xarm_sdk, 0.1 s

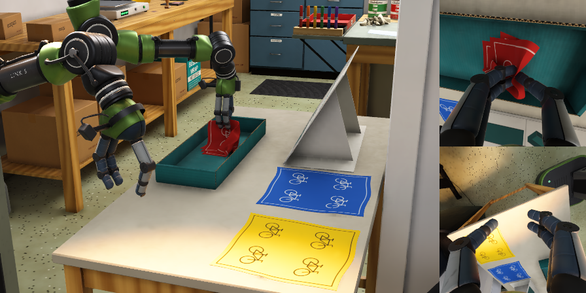R 511 -237 198, 0 0 -100, -95 31 0, 50, tips 0 -34 146, 12 33 147, -12 33 147. L 435 518 73, 0 -17 -99, 0 99 -17, 0, tips 0 13 144, 12 -2 145, -12 -1 146. Base. Camera 1006 -1127 621, -32 89 -34, 94 33 -1
right.set_servo_cartesian([511.2, -236.6, 198.0, -179.9, 0.0, -108.0])
right.set_gripper_position(334)
right.move_thumb(0.0, -34.1, 145.6)
right.move_index(11.5, 32.6, 146.5)
right.move_middle(-11.5, 32.6, 147.0)
left.set_servo_cartesian([435.3, 518.3, 72.6, -170.3, 0.0, 180.0])
left.set_gripper_position(0)
left.move_thumb(0.0, 12.5, 143.9)
left.move_index(11.5, -1.9, 145.2)
left.move_middle(-11.5, -1.3, 145.5)
base.move(0.0, 0.0, 0.0)

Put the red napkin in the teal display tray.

right.set_servo_cartesian([511.2, -236.8, 197.9, -179.9, 0.0, -108.0])
right.set_gripper_position(337)
right.move_thumb(0.0, -34.7, 145.3)
right.move_index(11.5, 32.7, 146.5)
right.move_middle(-11.5, 32.9, 147.0)
left.set_servo_cartesian([434.4, 541.6, 57.7, -168.8, 0.2, 180.0])
left.move_thumb(0.0, 8.6, 142.5)
left.move_index(11.5, 0.6, 144.3)
left.move_middle(-11.5, 1.5, 144.2)
base.move(0.0, -0.1, 0.0)
